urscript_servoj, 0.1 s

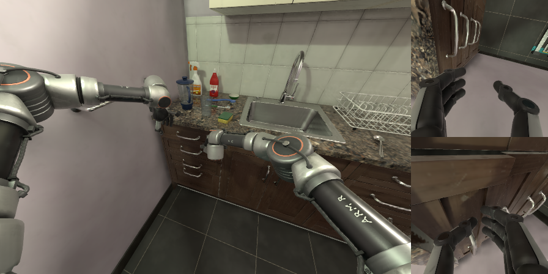R joints 88 -11 -122 44 -141 29 92, 811 114 73, 83 29 -47, -47 -7 -88, 6, tips 0 -13 145, 23 11 146, 0 11 147, -23 11 146. L joints 117 37 -123 92 95 -71 46, 704 329 231, 24 13 -96, -97 8 -23, 52, tips 0 36 145, 23 -34 147, 0 -34 147, -23 -34 147. Torso joints 594. Base. Head 9 36. Camera 135 14 619, 80 13 -59, 16 -99 0
servoj([1.5273, -0.1836, -2.1251, 0.7710, -2.4630, 0.5071, 1.6049]) # right
rq_move(242) # right
set_thumb([0.000, -0.013, 0.145]) # right
set_index([0.023, 0.011, 0.146]) # right
set_middle([0.000, 0.011, 0.147]) # right
set_ring([-0.023, 0.011, 0.146]) # right
servoj([2.0421, 0.6515, -2.1549, 1.6069, 1.6646, -1.2334, 0.8114]) # left
rq_move(150) # left
set_thumb([0.000, 0.036, 0.145]) # left
set_index([0.023, -0.034, 0.147]) # left
set_middle([0.000, -0.034, 0.147]) # left
set_ring([-0.023, -0.034, 0.147]) # left
set_torso([0.594])
set_base([0.000, 0.000, 0.0000])
set_head([0.1646, 0.6329])

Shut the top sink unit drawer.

servoj([1.5081, -0.1951, -2.1251, 0.6938, -2.4127, 0.4611, 1.5372]) # right
rq_move(233) # right
set_thumb([0.000, -0.018, 0.146]) # right
servoj([2.0417, 0.6506, -2.1548, 1.6060, 1.6650, -1.2336, 0.8113]) # left
set_index([0.023, -0.033, 0.147]) # left
set_middle([0.000, -0.034, 0.146]) # left
set_base([0.000, 0.000, -0.0001])
